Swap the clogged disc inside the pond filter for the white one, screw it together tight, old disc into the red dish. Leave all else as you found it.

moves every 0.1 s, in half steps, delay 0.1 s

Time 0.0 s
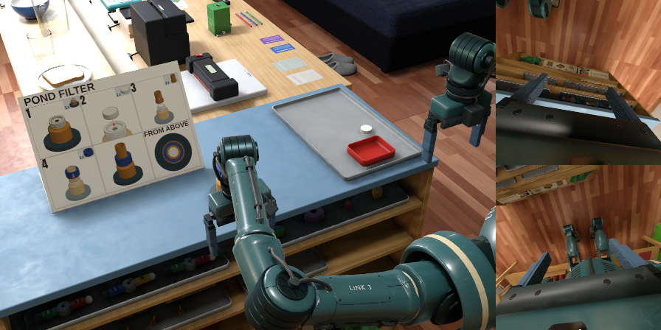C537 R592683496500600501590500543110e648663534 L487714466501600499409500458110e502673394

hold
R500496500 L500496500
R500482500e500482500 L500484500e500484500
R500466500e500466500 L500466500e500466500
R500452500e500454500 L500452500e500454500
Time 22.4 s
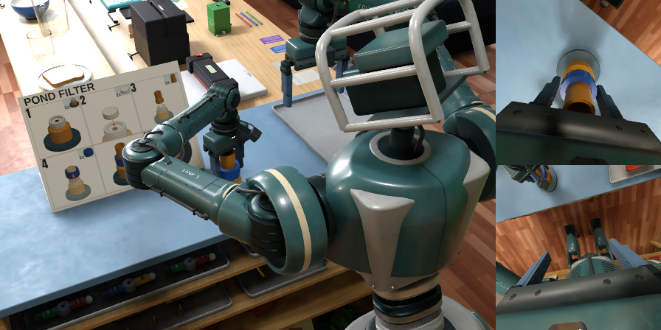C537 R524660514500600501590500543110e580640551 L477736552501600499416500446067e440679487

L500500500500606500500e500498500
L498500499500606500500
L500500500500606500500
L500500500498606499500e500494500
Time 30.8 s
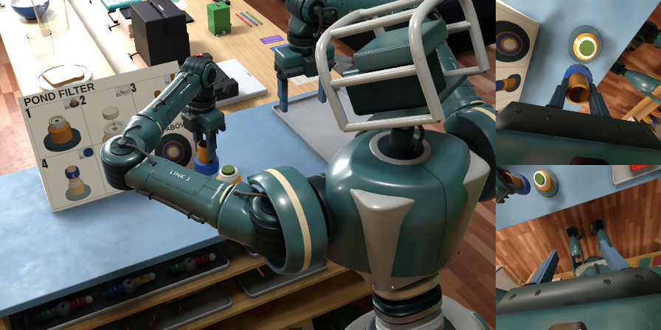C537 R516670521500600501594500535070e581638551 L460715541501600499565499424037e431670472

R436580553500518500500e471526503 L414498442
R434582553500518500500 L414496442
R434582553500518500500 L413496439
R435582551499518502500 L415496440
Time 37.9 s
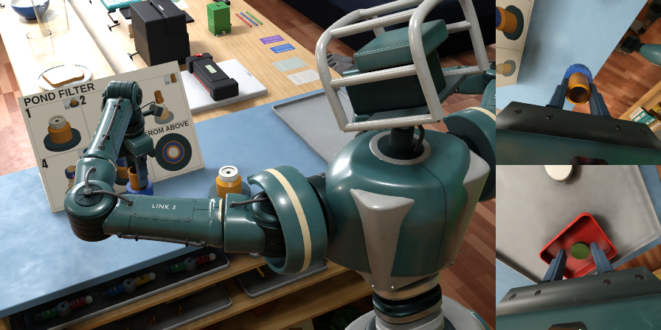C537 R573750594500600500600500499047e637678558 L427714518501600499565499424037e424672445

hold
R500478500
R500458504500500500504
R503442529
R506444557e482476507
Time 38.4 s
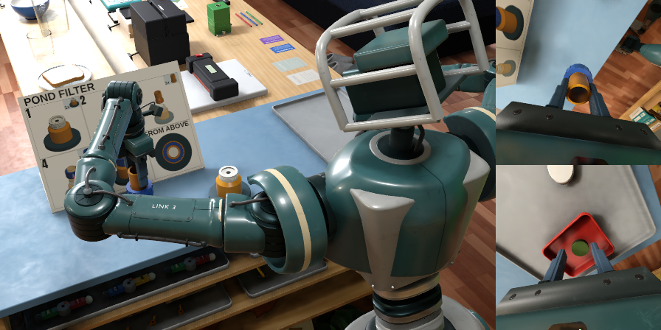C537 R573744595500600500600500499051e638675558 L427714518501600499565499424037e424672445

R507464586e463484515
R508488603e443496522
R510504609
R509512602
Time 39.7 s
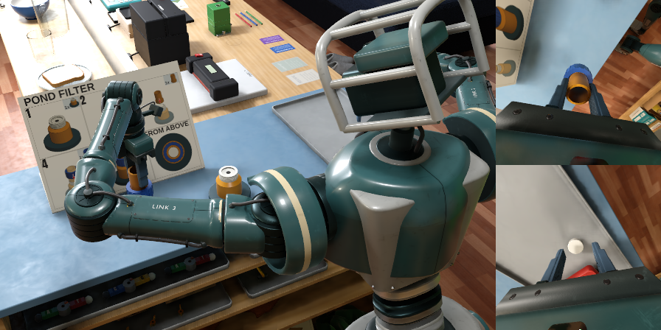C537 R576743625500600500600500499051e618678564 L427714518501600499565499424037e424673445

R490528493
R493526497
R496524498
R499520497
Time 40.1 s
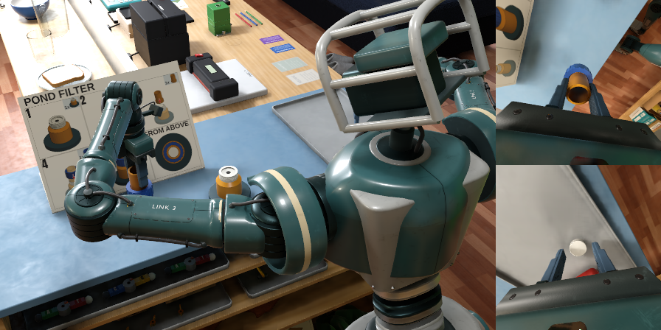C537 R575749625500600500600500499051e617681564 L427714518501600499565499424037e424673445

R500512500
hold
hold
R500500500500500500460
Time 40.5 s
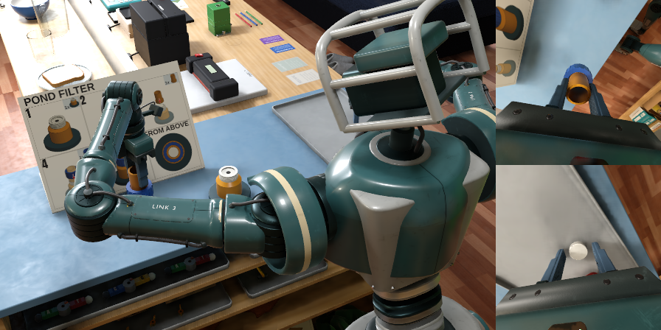C537 R574751625500600500600500499051e617681564 L427714518501600499565499424037e424673445

R500500500500500500460
R500500500500500500460
R500500500500500500462
hold
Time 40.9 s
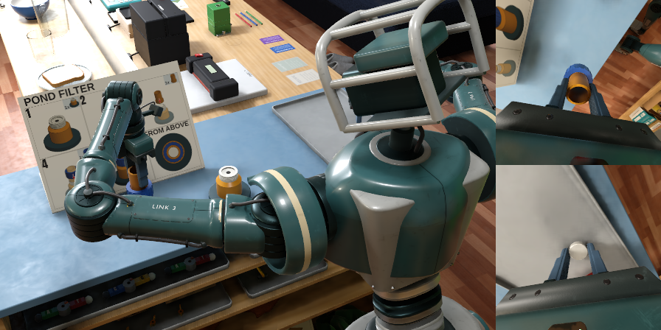C537 R574751625500600500600500499032e617681564 L427714518501600499565499424037e424673445

hold
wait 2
R500480500
R498458499
R492428494
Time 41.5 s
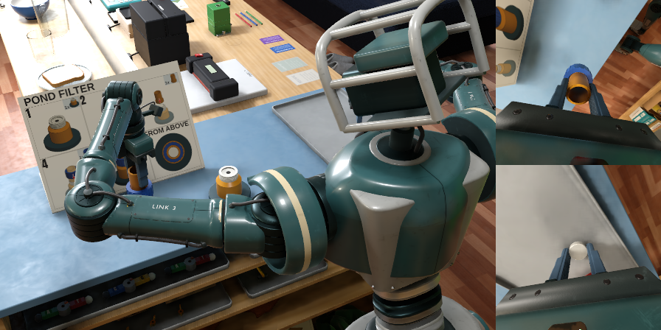C537 R574748625500600500600500499032e618679564 L427714518501600499565499424037e424673445

R480414485
R455426468
R430454451
R413476439
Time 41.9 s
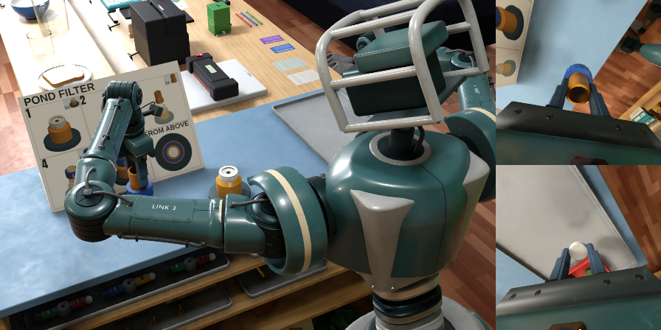C537 R568733620500600501600500499032e618673564 L427714518501600499565499424037e424673445

R410484436
R410486436
R410488436e457486504
R410488436e449482502
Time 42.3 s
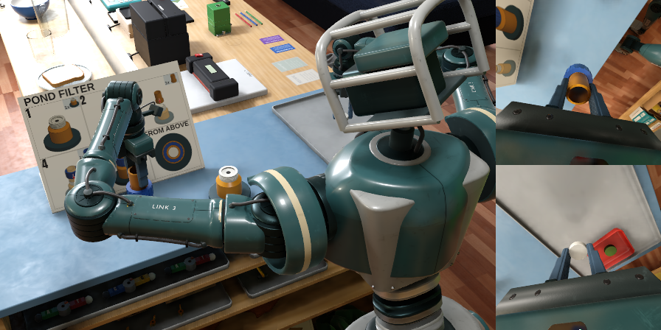C537 R549730606500600501600500499032e611670565 L427714518501600499565499424037e424672445

R410488436e445488501
R410488436
R410488436
R411488434
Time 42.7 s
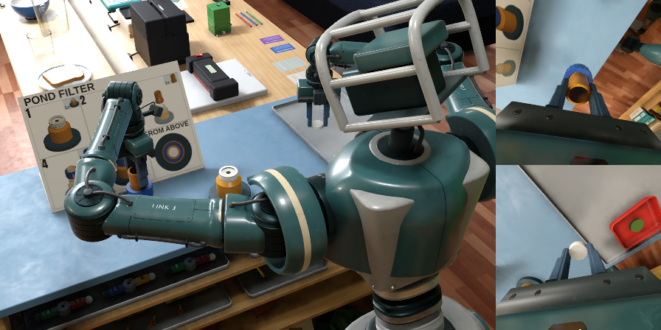C537 R531727593500600500600500499032e598668564 L427714518501600499565499424037e424672445

R411486434
R410488436
R410488436
R410488436
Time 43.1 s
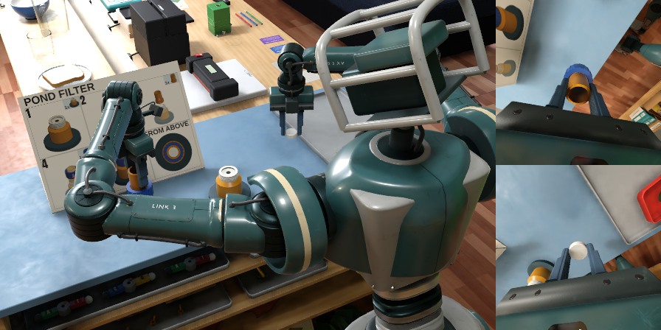C537 R512725579500600500600500499032e583667561 L427714518501600499565499424037e424673445

R410486436
R410488436
R410488436
R412488437
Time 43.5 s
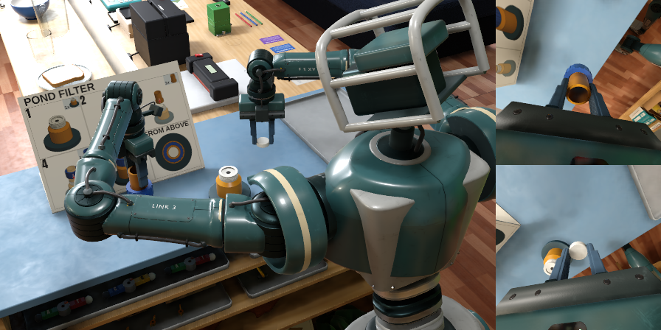C537 R493722565500600500600500499032e565667553 L427714518501600499565499424037e424673445

R415492438
R432510450
R454530465
R478540484
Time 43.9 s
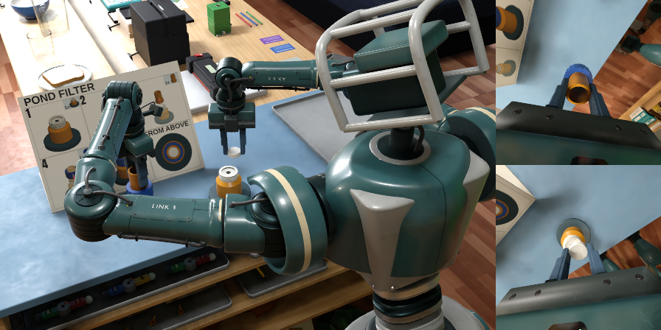C537 R477723554500600500600500499032e551669543 L427714518501600499565499424037e424673445

R493538497
R500524500
R500510500
hold
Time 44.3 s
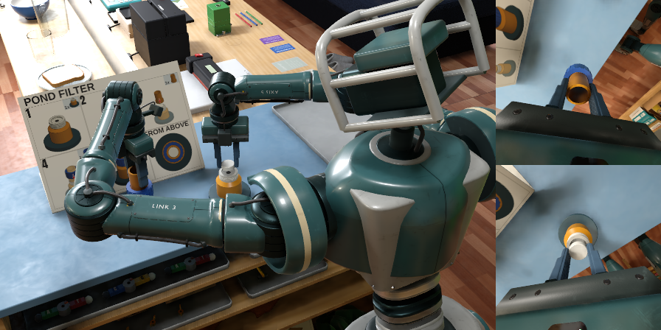C537 R475729552500600500600500499032e550672542 L427714518501600499565499424037e424673445

R500500500
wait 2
R500506500
R499512502
R499514502
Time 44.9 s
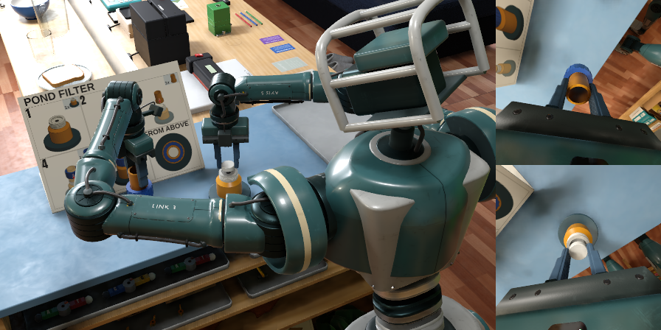C537 R475730553500600500600500499032e550673542 L427714518501600499565499424037e424673445

R500512500
R500512500
R500510500
R500506500
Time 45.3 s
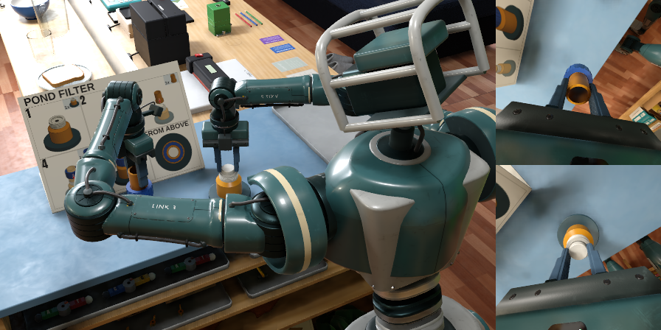C537 R475733553500600500600500499032e550674542 L427714518501600499565499424037e424673445

hold
hold
R500502500500500500514
hold
hold
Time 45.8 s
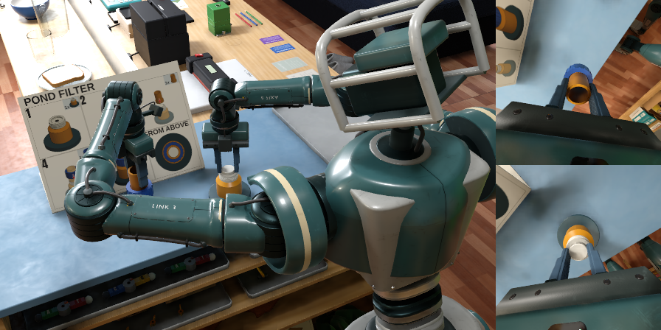C537 R475733553500600500600500499037e550674542 L427714518501600499565499424037e424673445

hold
hold
hold
R500490500
R500470500
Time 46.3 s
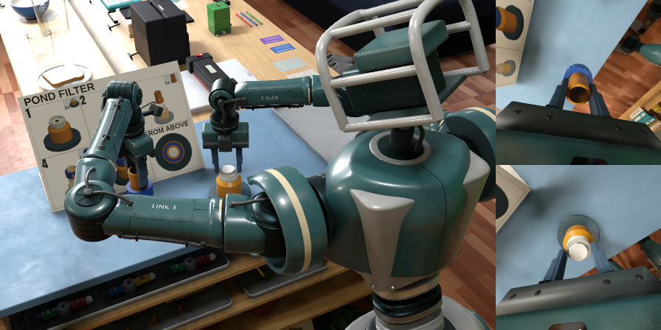C537 R475733553500600500600500499046e550674542 L427714518501600499565499424037e424673445

R516450504500500500540 L508500506
R544438510500500500540 L525500517
R574446516500500500540e577454559 L550498536e508490538
R595466521500500500540 L575498554
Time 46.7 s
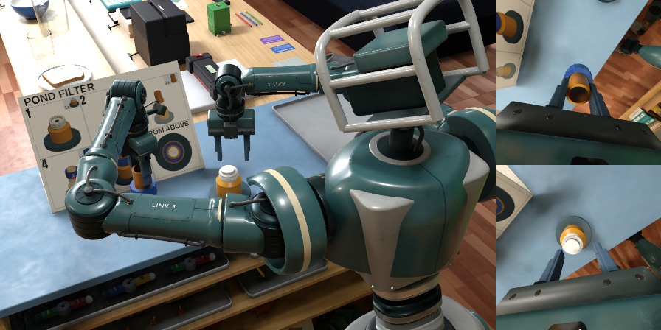C537 R483721554500600501600500499065e559666549 L432714522501600499565499424037e424672449

R607482524498500499540 L591498562
R611486525498500499536 L596502565
R613486526 L596500567
R612488523 L594500566e532490583
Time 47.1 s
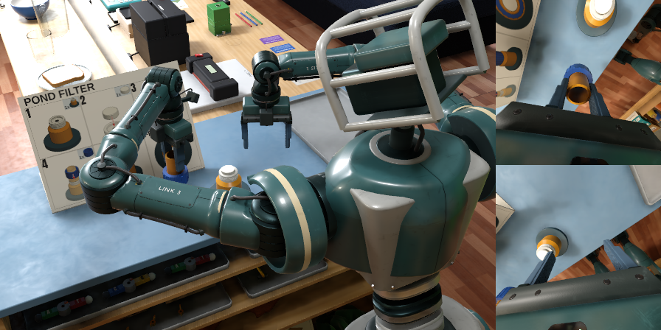C537 R506718559499600501600501499101e582662560 L452714535501600498565498424037e428671465

R612488523 L596500567
R612488523 L595500564
R597490522 L586506558
R574492516 L567514546
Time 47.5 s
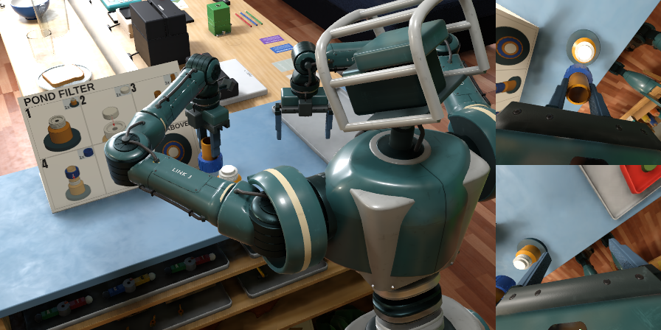C537 R528715564499600501600501499110e604661564 L471715548501600498565498424037e437670483

R544496510 L541526531
R518498503 L518534514
Re501492498 L505530504
hold
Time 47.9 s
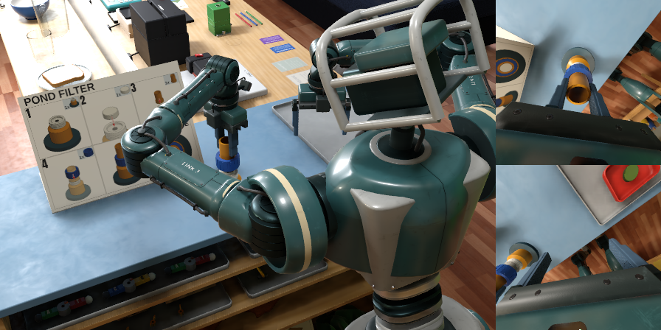C537 R534715565500600500600500499110e609661563 L477721552501600498565498424037e441672487

hold
hold
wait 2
L500510500
L498520499
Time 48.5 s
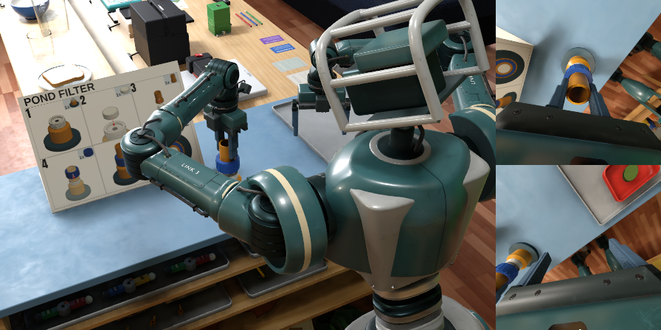C537 R534715565500600500600500499110e609660563 L477721552501600499565499424037e440673487

L498526499e497504497
L500522500
L500520500
L500518500
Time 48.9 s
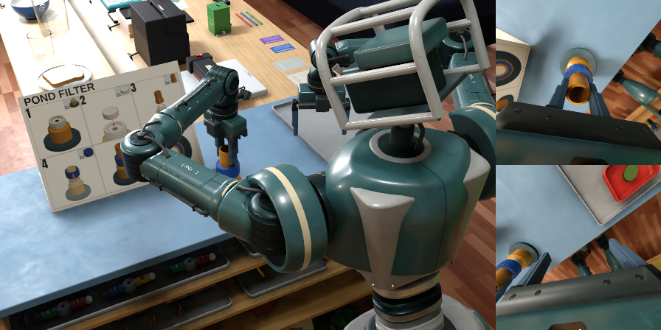C537 R534715565500600500600500499110e609660563 L477726552501600499565498424037e440674487

L500512500
hold
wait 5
L501502498500502500500
L501502498500504500500
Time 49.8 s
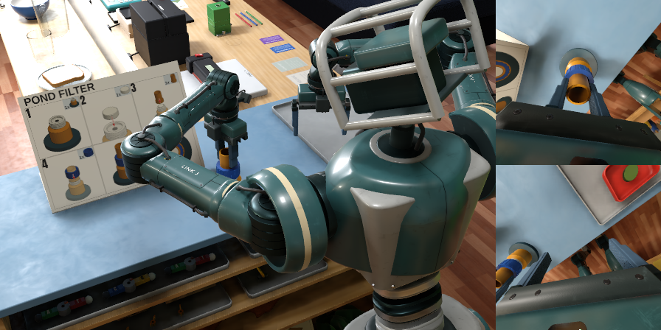C537 R534715565500600500600500499110e609660563 L476727552501600499565499424037e440675487

hold
hold
L500502500
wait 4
L500502500500500500529
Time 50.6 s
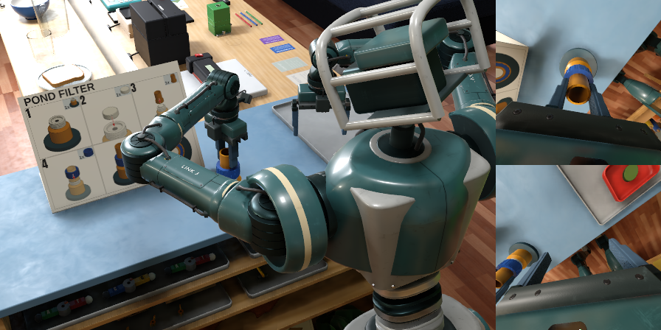C537 R534715565500600500600500499110e609660563 L477727552501600499564499423037e440675487

hold
hold
hold
hold
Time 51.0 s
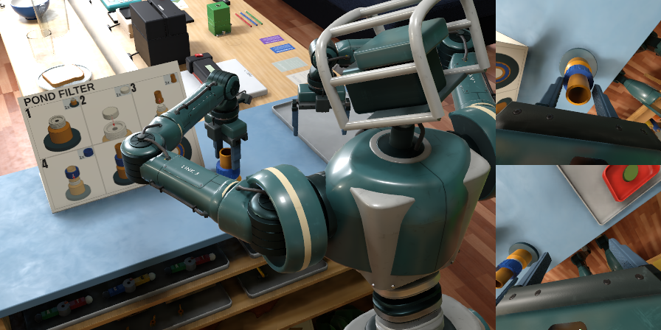C537 R534715565500600500600500499110e609660563 L477728552501600499564499423064e440675487

hold
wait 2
L500514500
L500530500
L500540500
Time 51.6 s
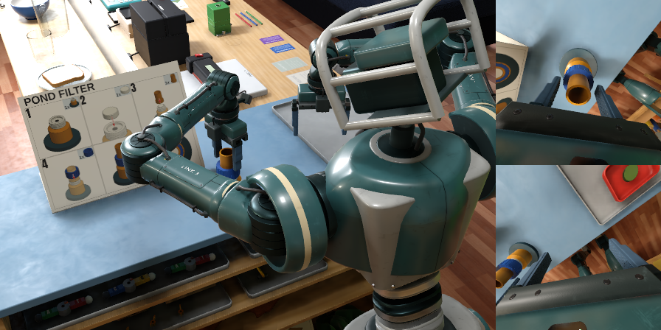C537 R534715565500600500600500499110e609660563 L477730552501600499564499423066e440676487

L499534502
L500522500
hold
hold
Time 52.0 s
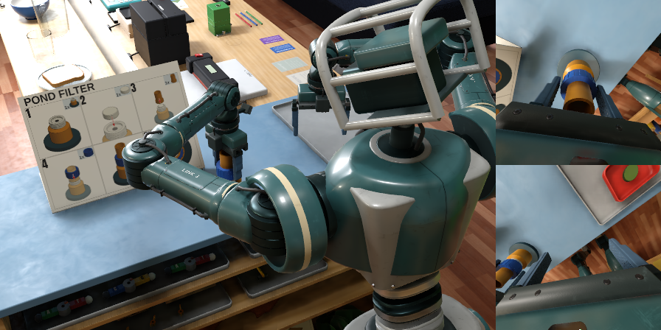C537 R534715565500600500600500499110e609660563 L477736552501600499564499423066e440679487

L500500500500500500478
hold
hold
hold
